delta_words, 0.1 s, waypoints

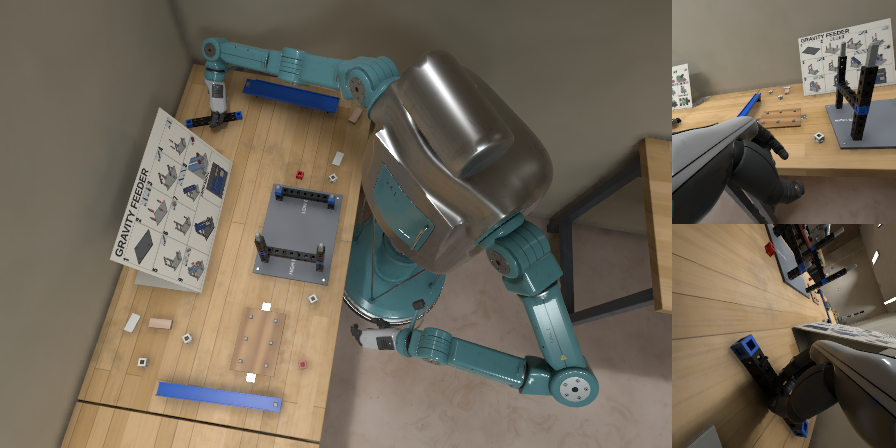R -336 1265 847, -35 93 -8, 20 0 -98, 15, tips 15 32 124, 21 62 125, 4 63 125. L 134 1176 176, -16 87 47, 95 1 30, 22, tips 15 -21 124, 16 -73 125, 6 -43 74. Base. Camera 1282, 4 93 36, 100 -5 0

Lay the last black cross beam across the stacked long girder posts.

R down 1 away 1 tipaway 0 close 15t501512496i500490497m500497499 L right 0 close 1t500499500i499501500m500500500 B500500500
